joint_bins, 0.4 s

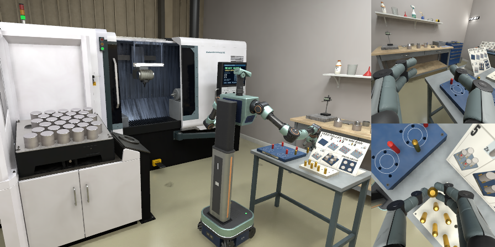R joints 6 56 88 73 -78 43, 505 -468 159, 30 29 -91, 70 -72 0, 11, tips 0 -18 145, 12 10 146, -12 12 146. L joints -8 31 118 88 -27 37, 558 201 328, 80 -59 0, -59 -80 -1, 66, tips 0 42 145, 12 -41 147, -12 -41 147. Torso joints 810. Base. Camera -1686 -1492 926, 59 77 -25, 80 -60 2

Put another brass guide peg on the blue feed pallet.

161 51 150 48 81 155 0 128 128 128 128 128 128 128 128 128 128 128 128 128 128 128 135 128 128 128 128 128 128 128 128 128 128 128 128 128
